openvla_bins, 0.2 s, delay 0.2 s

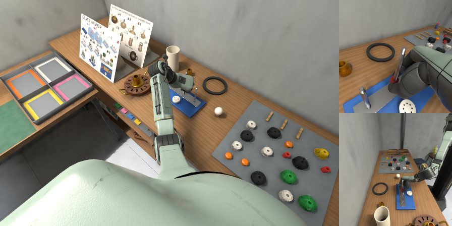R 89 -152 922, 7 17 98, 98 14 -10, 7, tips 20 38 149, 21 75 150, 8 54 76, -13 51 68. Base. Camera 767, 0 -57 -82

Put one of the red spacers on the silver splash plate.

128 132 134 128 128 128 0 127 119 130 127 137 131 128 128 128 128 128 128 128 128 128
